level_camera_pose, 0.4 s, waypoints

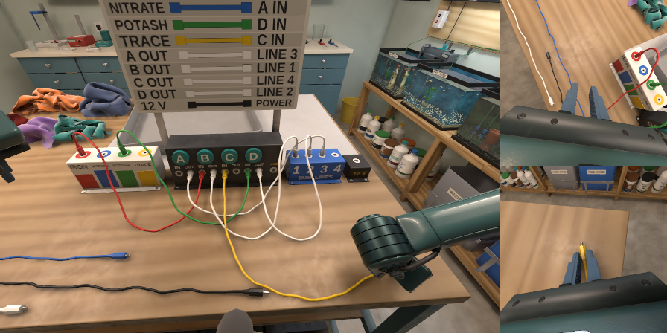R 299 433 231, 57 77 28, 44 0 -90, 11. L -409 235 259, -46 84 28, 54 2 84, 22. Base. Camera 1300, 0 62 78, 100 0 0
R575608308557577528544500410011 L398559315454584528554502584022 B500500500

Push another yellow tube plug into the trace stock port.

R568583321538588527515523404000
